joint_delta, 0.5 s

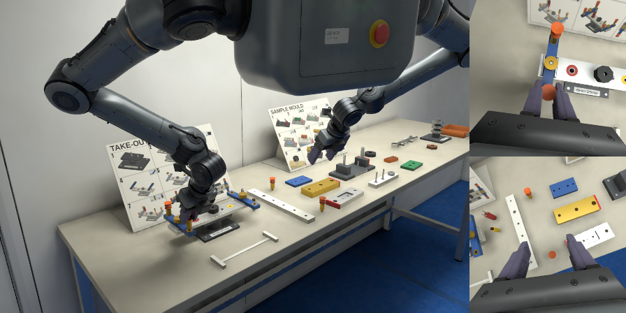R joints 4 76 -56 130 -8 -52 -92, 340 -305 195, 53 0 -85, 0 -100 0, 66. L joints 62 37 -127 117 -33 -76 -20, 312 187 116, 53 12 -84, 20 -98 -1, 22. Torso joints 669. Base. Camera -585 478 618, 85 -42 -33, -45 -89 -3

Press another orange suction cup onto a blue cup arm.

L509482474485521509506479 B500500500
